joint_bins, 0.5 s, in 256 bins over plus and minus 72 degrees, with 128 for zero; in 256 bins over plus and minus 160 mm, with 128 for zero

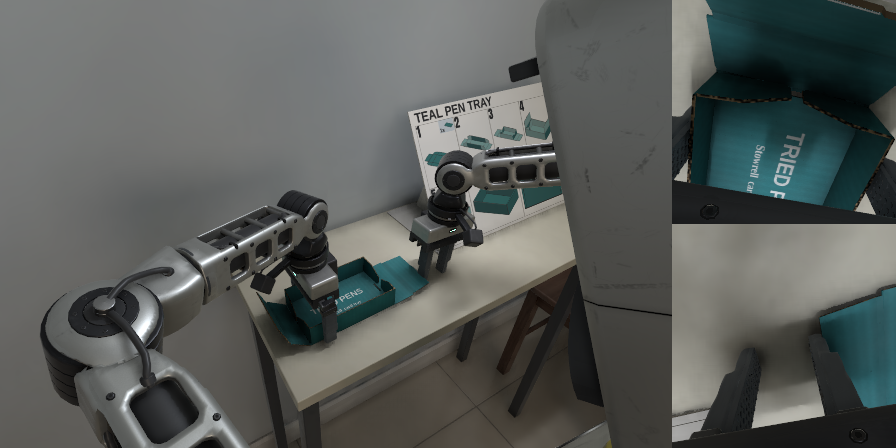R joints 116 30 -122 87 118 -72 39, 494 -150 15, -1 7 -100, -13 99 7, 37. L joints 107 27 -107 88 106 -79 -25, 484 101 13, 1 -4 -100, 99 13 0, 103. Torso joints 229. Base. Camera 38 241 529, 76 -31 -58, -39 -92 -1

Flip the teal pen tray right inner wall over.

126 132 139 124 140 127 123 88 128 125 127 126 127 125 128 232 128 128 128 128
